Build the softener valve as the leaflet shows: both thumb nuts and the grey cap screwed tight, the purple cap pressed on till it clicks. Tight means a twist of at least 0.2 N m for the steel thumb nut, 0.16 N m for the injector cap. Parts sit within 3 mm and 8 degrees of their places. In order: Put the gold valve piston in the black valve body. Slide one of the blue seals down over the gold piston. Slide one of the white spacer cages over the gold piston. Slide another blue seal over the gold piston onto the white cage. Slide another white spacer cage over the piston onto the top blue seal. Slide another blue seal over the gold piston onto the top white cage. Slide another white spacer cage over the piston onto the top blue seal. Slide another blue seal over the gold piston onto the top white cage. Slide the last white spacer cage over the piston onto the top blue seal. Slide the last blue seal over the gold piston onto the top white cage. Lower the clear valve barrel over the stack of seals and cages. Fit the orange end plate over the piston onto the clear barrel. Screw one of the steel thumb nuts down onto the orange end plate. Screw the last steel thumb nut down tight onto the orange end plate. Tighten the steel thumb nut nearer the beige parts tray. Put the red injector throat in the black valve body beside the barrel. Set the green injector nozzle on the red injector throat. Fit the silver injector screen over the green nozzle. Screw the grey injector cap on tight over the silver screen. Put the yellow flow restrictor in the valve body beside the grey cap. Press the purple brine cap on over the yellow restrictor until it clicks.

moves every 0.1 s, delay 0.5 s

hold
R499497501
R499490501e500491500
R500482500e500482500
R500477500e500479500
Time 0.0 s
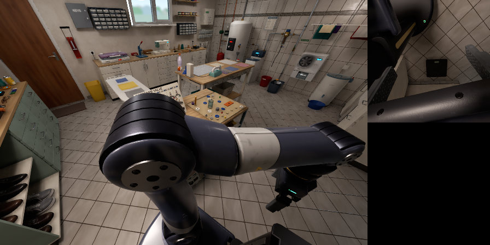C540 R570609292501600500559499581110e488532278 E446540

R500476501e499480500
R500478501e500480500
R500483500e501479500
R499491500e501484500
hold
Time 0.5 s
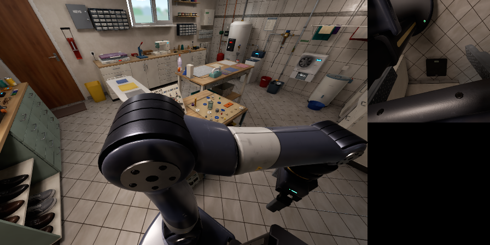C540 R569608292501600501559499581110e487532278 E446540

hold
hold
hold
hold
B499497499
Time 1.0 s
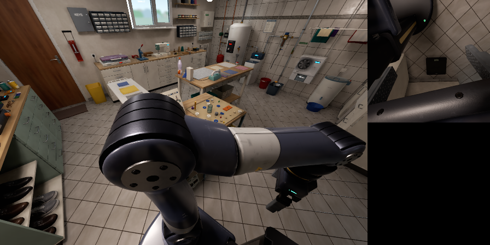C540 R569609292501600501559499581110e488532278 E446540

B498489498
B496478496
B494468494
B492460492
B491452490
B489446489
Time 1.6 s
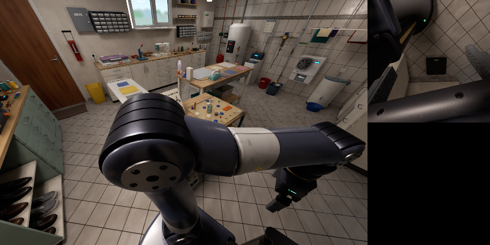C540 R570608292501600501559499581110e488532278 E446540

B488441489
B488437488
B488435487
B487435487
B487437487
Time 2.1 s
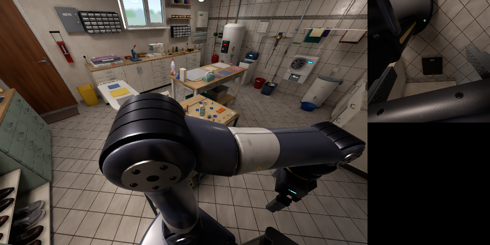C540 R570609292501600501559499581110e488532278 E446540

B488441488
B489444489
B490451490
B492460492
B494468494
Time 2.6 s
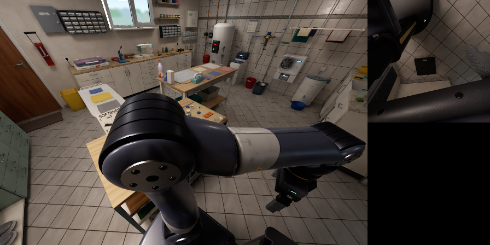C540 R569609292501600500559499581110e487532277 E446540

B496477496
B498487497
B499494498
B500492499
B501482497
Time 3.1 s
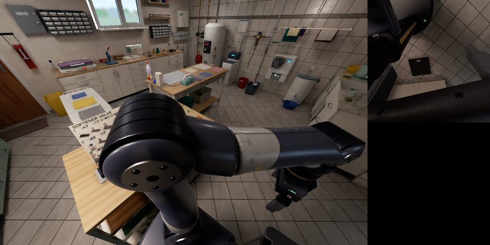C540 R569609292501600500559499581110e487532277 E446540

B502471495
B502462493
B502454491
B503447490
B503441489
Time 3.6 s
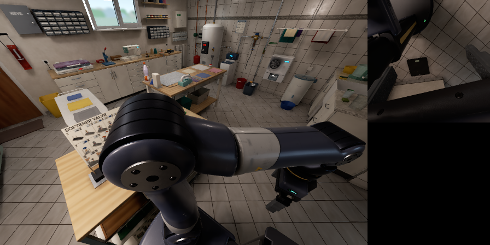C540 R570608292501600501559499581110e488532279 E446540

B503438488
B503435488
B503433488
B503434488
B503437488
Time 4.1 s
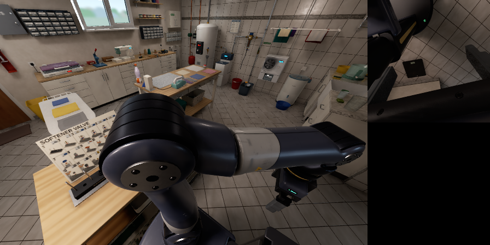C540 R569609292501600501559499581110e488532278 E446540

B503442489
B502447490
B502453491
R500500500 B502462493
B502471495
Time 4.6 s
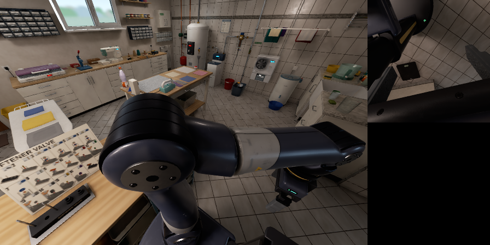C540 R569609292501600500559499581110e487532277 E446540

B501480496
B500490498
hold
hold
hold
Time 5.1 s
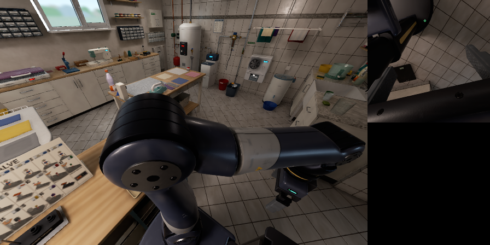C540 R569609292501600500559499581110e488532277 E446540

hold
hold
E512502
E537507
E571514
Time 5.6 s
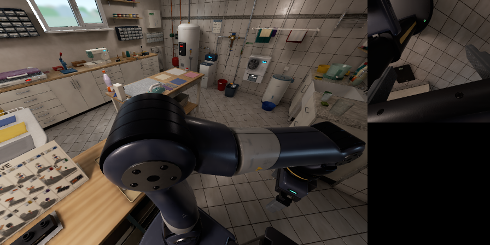C540 R570609292501600501559499581110e488532278 E446540

E602520
E621523
E623524
E608521
E577515
hold
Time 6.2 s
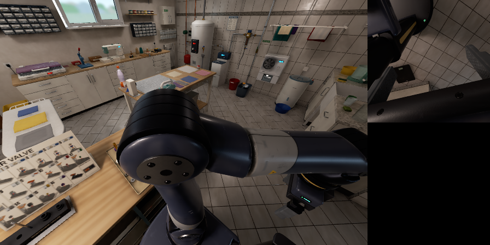C542 R580608278501600500573499568110e497531279 E457542

hold
hold
hold
hold
hold
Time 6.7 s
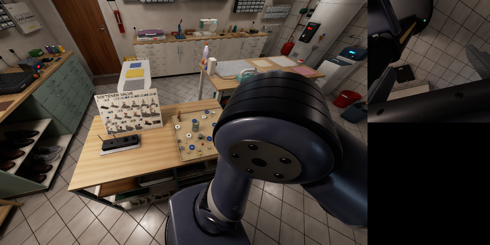C549 R592606227501600500598499518110e523529272 E489548

hold
R505500510500500500460
R511501521500501500460
R518502534501502500460
R523503544502502500460
R525504553502502500460
R524504558501503500460
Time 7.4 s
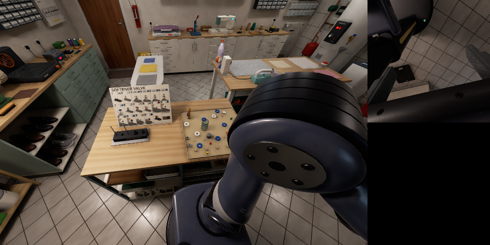C549 R592606224501600500599499514110e524529271 E492549

R522504562502503500460
R518504563502503500466
R511504564502503500500
R504504565503503500500
R497504565503503500500
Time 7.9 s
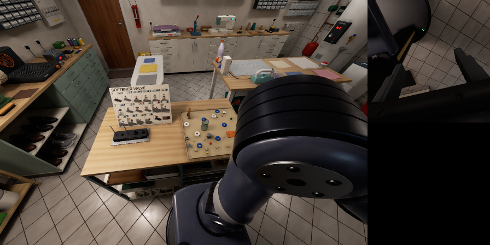C549 R603607247500600502599499510069e525529268 E492549

R492503564502503499500
R486503564502503499500
R481504562503503500500
R475504560503503500500
R470504559503503500500
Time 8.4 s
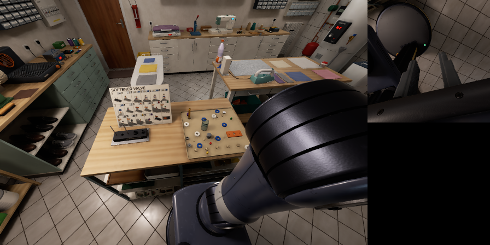C549 R609610281500600504600500505030e529529266 E492549

R466503554503502500500
R461503552503502501500
R456503547503503500500
R451504543502503500500
R448504538502503500500
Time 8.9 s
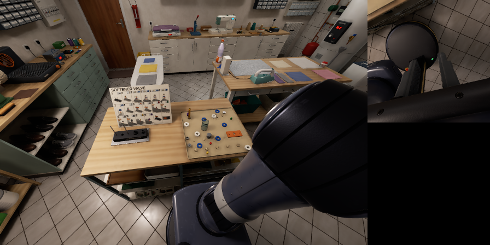C549 R599612316501600507600499499030e531529267 E492549

R446504536503503501500
R447503532503503501500
R450502527502502500500
R456502523502502500500
R465502517502502501500
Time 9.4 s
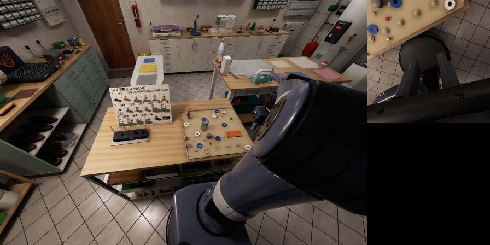C549 R575614342502599511600499494030e532529268 E492549

R476501512
R484501508
R492501504
hold
hold
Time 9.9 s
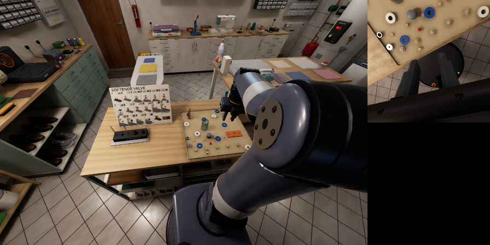C549 R548615357503599514599499489030e532529271 E492549

hold
hold
hold
R501499500
hold
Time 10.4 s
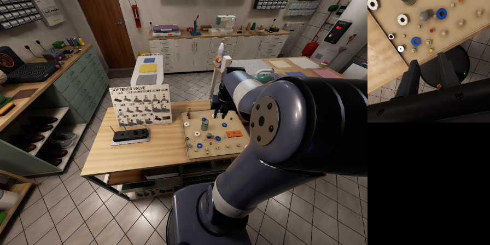C549 R542616360502599515599500488030e532529273 E492549

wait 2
R501504508500499500500
R501508518500498500500
R501513531498495500500
R501517541498491500500
R502522548497488500500
R502524553497486500500
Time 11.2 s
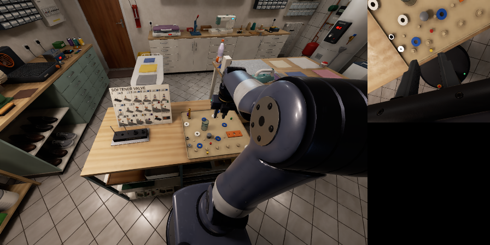C549 R542616362502599515599500489030e532529275 E492549

R502525554496484500500
R502525554496483500500
R502526554497483499500
R502526552497484499500
R503526549497486499500
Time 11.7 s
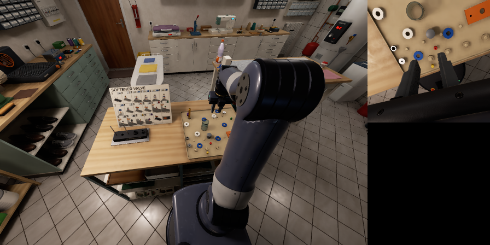C549 R543627385499600510600500507030e535536301 E492549

R503526545498489499500
R502523535499492499500
R501519526500495499500
R501515516501497500500
R501511508
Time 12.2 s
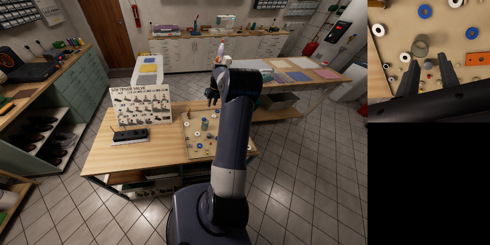C549 R544641414499600501593501537030e537557332 E492549

R501505503
hold
hold
hold
R500499499
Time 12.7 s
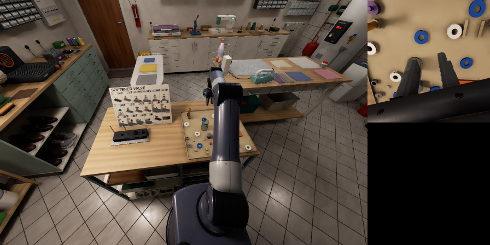C549 R545652427500600500589500545030e538574344 E492549

hold
hold
R500498499
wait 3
B501504500
B503515500
B505530500
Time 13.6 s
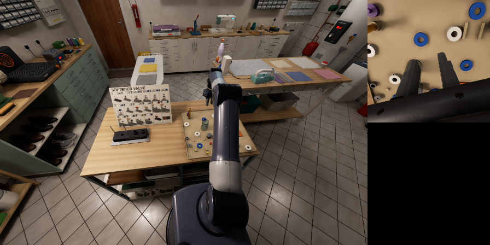C549 R545652427500600500589500545030e538574345 E492549

B507544500
R496499498 B509550500
B510551500
B508546500
R502499499 B506538500
R502498498500500500500 B504524500
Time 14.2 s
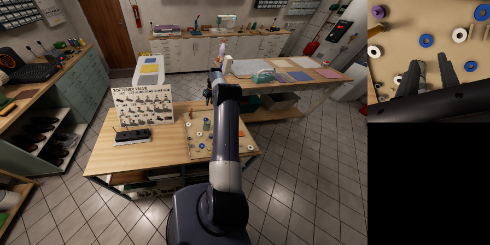C549 R544652427499600500589500545030e534574345 E492549

R502499499 B502509500
hold
hold
hold
R498509498
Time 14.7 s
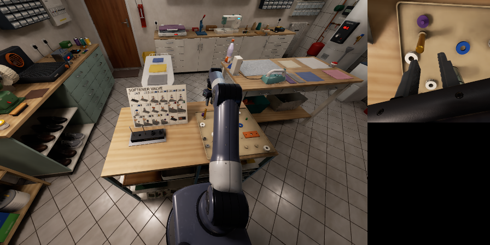C549 R545652427500600500589500545030e538574345 E492549

R498521497
R499529497
R499532498500499500500
R499532498
R500527499
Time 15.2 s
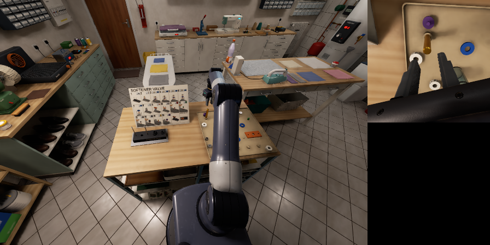C549 R545652427500600500589500545030e538574345 E492549

R500520498
R500514499
R500507499
hold
hold
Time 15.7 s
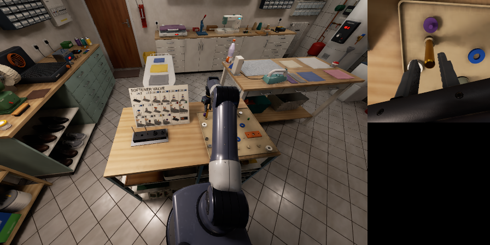C549 R544669426500600500589500546030e538580348 E492549

hold
hold
R500499499500500500478
hold
hold
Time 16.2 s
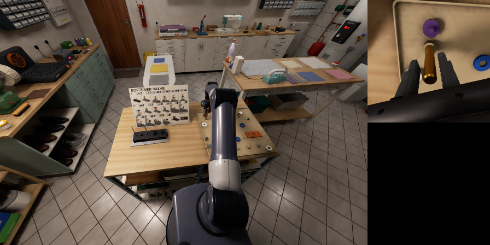C549 R544674426500600500589500546030e538582349 E492549

hold
R500499499
hold
R500494499
R500484499
R498471498
R495458497
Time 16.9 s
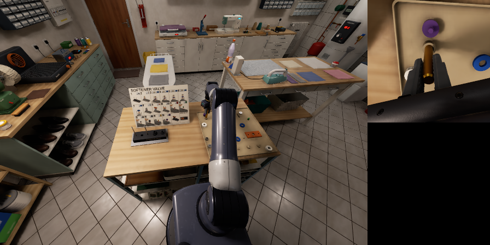C549 R544674426500600500589500546015e538582349 E492549

R486451493500498500500
R474450488500496500500
R462457483500494500500
R453468480500493500500
R447476478500492500500
R446483476500492500500
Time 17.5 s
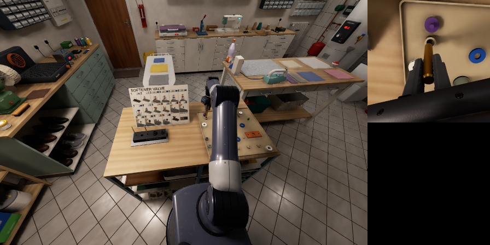C549 R542660425500600500589500546015e536573344 E492549

R445487476500491500500
R445489476499490500500
R444489475499490501500
R444489476500490501500
R444489475500490500500
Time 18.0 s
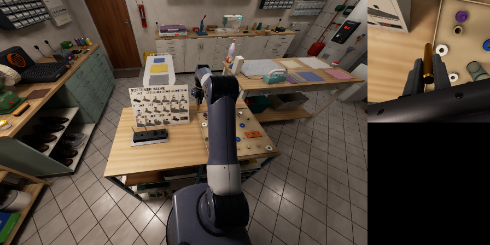C549 R518641416500600500582499557015e524558333 E492549

R445489476500490500500
R445489476500490501500
R445489476500491501500
R445489477500491500500
R445490476500491500500
